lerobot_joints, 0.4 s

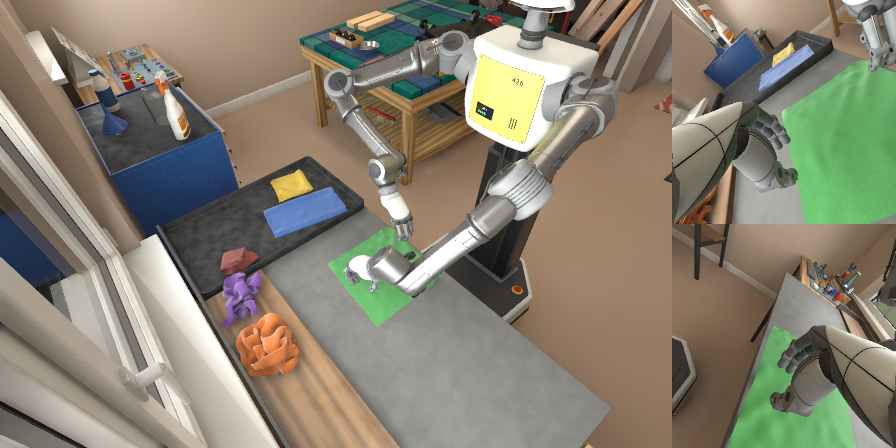R joints 64 50 -99 122 43 -31 25, 477 -40 76, -1 -1 -100, 20 98 -1, 39, tips 14 23 134, 25 79 135, 6 79 135, -11 79 132. L joints 86 29 -132 58 10 37 75, 712 60 88, 0 0 -100, -8 100 0, 39, tips 14 -23 134, 25 -79 135, 6 -79 135, -11 -79 131. Torso joints 789. Base. Camera 1138 607 1061, -37 -59 -72, -81 59 -7
{"right_j1.pos": 64.4, "right_j2.pos": 49.8, "right_j3.pos": -98.6, "right_j4.pos": 121.6, "right_j5.pos": 43.1, "right_j6.pos": -31.5, "right_j7.pos": 24.9, "right_grip.pos": 38, "right_thumb_x.pos": 14.1, "right_thumb_y.pos": 23.0, "right_thumb_z.pos": 133.8, "right_index_x.pos": 24.8, "right_index_y.pos": 78.5, "right_index_z.pos": 135.2, "right_middle_x.pos": 6.4, "right_middle_y.pos": 78.7, "right_middle_z.pos": 135.0, "right_ring_x.pos": -11.2, "right_ring_y.pos": 79.1, "right_ring_z.pos": 131.7, "left_j1.pos": 85.7, "left_j2.pos": 29.4, "left_j3.pos": -131.7, "left_j4.pos": 57.9, "left_j5.pos": 9.8, "left_j6.pos": 37.0, "left_j7.pos": 74.7, "left_grip.pos": 38, "left_thumb_x.pos": 14.1, "left_thumb_y.pos": -23.2, "left_thumb_z.pos": 133.8, "left_index_x.pos": 24.8, "left_index_y.pos": -78.9, "left_index_z.pos": 135.0, "left_middle_x.pos": 6.4, "left_middle_y.pos": -78.8, "left_middle_z.pos": 135.5, "left_ring_x.pos": -11.1, "left_ring_y.pos": -79.4, "left_ring_z.pos": 131.5, "t1.pos": 788.8, "forward.pos": 0.0, "left.pos": 0.0, "turn_left.pos": 0.0}

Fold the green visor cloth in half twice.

{"right_j1.pos": 66.6, "right_j2.pos": 41.4, "right_j3.pos": -102.2, "right_j4.pos": 114.3, "right_j5.pos": 47.3, "right_j6.pos": -27.4, "right_j7.pos": 18.3, "right_grip.pos": 38, "right_thumb_x.pos": 13.9, "right_thumb_y.pos": 22.9, "right_thumb_z.pos": 133.8, "right_index_x.pos": 24.8, "right_index_y.pos": 78.8, "right_index_z.pos": 135.6, "right_middle_x.pos": 6.5, "right_middle_y.pos": 78.0, "right_middle_z.pos": 134.7, "right_ring_x.pos": -11.3, "right_ring_y.pos": 79.0, "right_ring_z.pos": 131.7, "left_j1.pos": 77.6, "left_j2.pos": 17.1, "left_j3.pos": -129.9, "left_j4.pos": 34.3, "left_j5.pos": 5.3, "left_j6.pos": 50.2, "left_j7.pos": 74.6, "left_grip.pos": 38, "left_thumb_x.pos": 13.6, "left_thumb_y.pos": -23.1, "left_thumb_z.pos": 133.8, "left_index_x.pos": 24.8, "left_index_y.pos": -78.5, "left_index_z.pos": 135.0, "left_middle_x.pos": 6.4, "left_middle_y.pos": -78.8, "left_middle_z.pos": 135.5, "left_ring_x.pos": -11.1, "left_ring_y.pos": -79.4, "left_ring_z.pos": 131.4, "t1.pos": 787.7, "forward.pos": -0.1, "left.pos": 0.0, "turn_left.pos": 0.0}
